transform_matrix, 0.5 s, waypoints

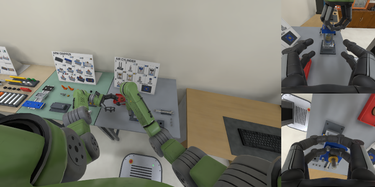R 430 122 151, 0 0 -100, 94 35 0, 0, tips 18 -7 130, 18 4 130, -18 11 130, -18 -13 131. L 461 258 160, 0 -97 -26, -100 0 0, 72, tips 18 44 147, 18 -44 147, -18 -43 147, -18 44 146. Base. Camera 105 12 829, 58 8 -81, 14 -99 0
right matrix: -0.350 0.937 0.002 0.430 0.937 0.350 -0.002 0.122 -0.003 0.001 -1.000 0.151; gripper: 0.000; thumb: 0.018 -0.007 0.130; index: 0.018 0.004 0.130; middle: -0.018 0.011 0.130; ring: -0.018 -0.013 0.131
left matrix: 0.000 -1.000 0.000 0.461 -0.257 0.000 -0.966 0.258 0.966 0.000 -0.257 0.160; gripper: 0.072; thumb: 0.018 0.044 0.147; index: 0.018 -0.044 0.147; middle: -0.018 -0.043 0.147; ring: -0.018 0.044 0.146
base: 0.000 0.000 0.000

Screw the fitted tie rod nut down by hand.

right matrix: -0.261 0.965 -0.001 0.431 0.965 0.261 -0.002 0.123 -0.002 -0.001 -1.000 0.150; thumb: 0.018 0.002 0.124; index: 0.018 -0.009 0.121; middle: -0.018 -0.004 0.121; ring: -0.018 0.004 0.121
left matrix: 0.000 -1.000 0.000 0.461 -0.256 0.000 -0.967 0.259 0.967 0.000 -0.256 0.160; middle: -0.018 -0.044 0.147; ring: -0.018 0.044 0.147
